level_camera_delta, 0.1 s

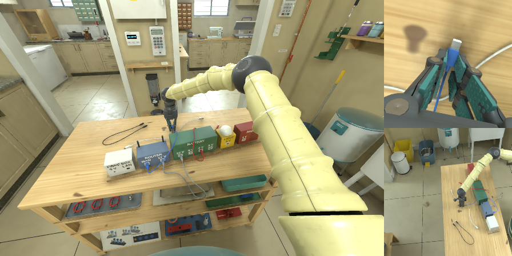R -129 599 766, 0 100 3, 100 0 6, 14. Base. Camera 631, 0 62 78, 100 0 0

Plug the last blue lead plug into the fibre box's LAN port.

R501474499500500500486 B500500500
